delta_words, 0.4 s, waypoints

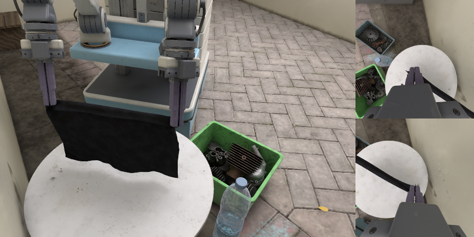R -290 378 528, 3 92 -39, -97 -7 -24, 2. L 13 377 463, -1 92 -39, -87 -20 -45, 2. Camera 960, 3 62 78, 100 -4 0

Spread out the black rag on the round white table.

R left 3 up 23 near 12 tipnear 1 ccw 1 close 1 L left 3 up 23 near 13 tipnear 1 close 2
